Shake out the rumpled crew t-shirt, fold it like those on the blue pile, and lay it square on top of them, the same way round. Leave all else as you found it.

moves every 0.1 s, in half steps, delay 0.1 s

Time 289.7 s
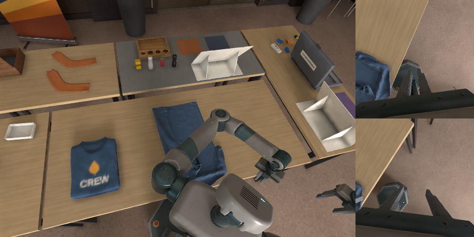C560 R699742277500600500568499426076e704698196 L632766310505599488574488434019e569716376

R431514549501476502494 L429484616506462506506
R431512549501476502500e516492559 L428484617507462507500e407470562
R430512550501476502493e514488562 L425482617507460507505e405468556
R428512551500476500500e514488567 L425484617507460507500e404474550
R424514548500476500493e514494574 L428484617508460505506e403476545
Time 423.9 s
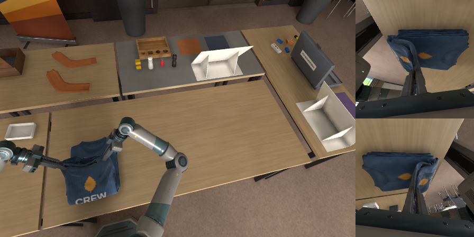C560 R417761334447575462522469408007e518754326 L371762322571570494478531592008e279755266

R496520519 L497518521
R498512511497500499500 L499510513
hold
hold
hold
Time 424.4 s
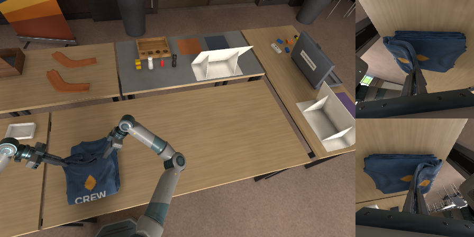C560 R416765338447574459522466409007e516756326 L370766326571570493477533592008e281757267

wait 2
R499500503 L499502503497500499500
R499504510497500499500 L496504509494502499500
R497508518 L495510518493502497500
R495512525494502499500 L492514524492500498500
R495516529493502497500 L491518527492500498500
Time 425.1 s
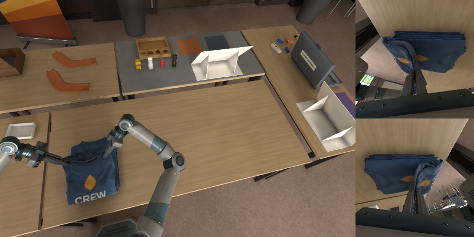C560 R416766340447574459522465409007e515756327 L370766327572569491478535591008e282757268

R494518532492502498500 L491518530492500498500
R494518532492500498500 L493518530492500498500
R494518535492500498500 L494518532492500498500
R493520533493500497500 L494518532492500498500
R492520531493500497500 L494520532492500498500
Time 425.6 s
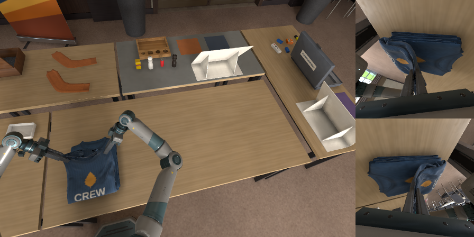C560 R415770346448572455521460411007e510757328 L368770334573567487479541589008e285759272

R492522529493500497500 L493522530492500498500
R492522529492500498500 L492524529492500498500
R494524528492500498500 L494526528492500498500
R495524529492500498500 L494528528492500498500
R494526528492502498500 L496528527492500498500
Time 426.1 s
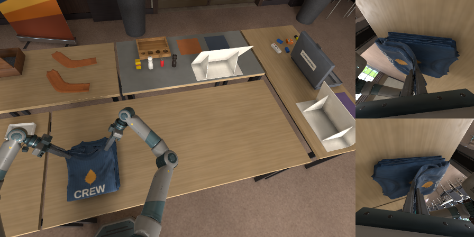C560 R413774353449571451521455413007e505758330 L366775340574565483479546586008e290760276

R492528529493502497500 L496528527492500498500
R494530528493500497500 L495528525492500498500
R493530526492500498500 L495528525492500498500
R493530526492500498500 L495528525492500498500
R495530525491500496500e462488508 L495530525492500498500
